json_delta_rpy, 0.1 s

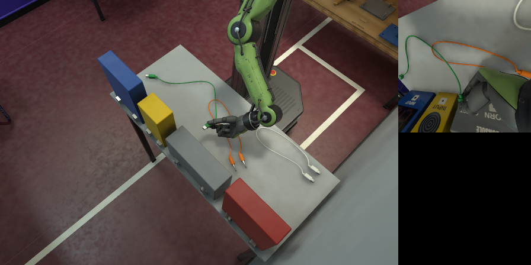R 160 -614 86, -71 -70 -1, 1 1 -100, 3, tips 15 33 124, 16 57 125, 6 45 63, -10 43 56. Camera 510 -955 1029, -34 27 -90, 68 74 -3

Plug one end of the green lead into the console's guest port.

{"arm": {"position": {"x": -0.1, "y": -8.7, "z": -2.5}, "rotation": {"roll": 0.1, "pitch": -0.2, "yaw": -0.5}, "grip": 0.00, "thumb": {"thumb_x": 0.0, "thumb_y": 3.0, "thumb_z": -1.0}, "index": {"index_x": 0.0, "index_y": -3.0, "index_z": -2.0}}}
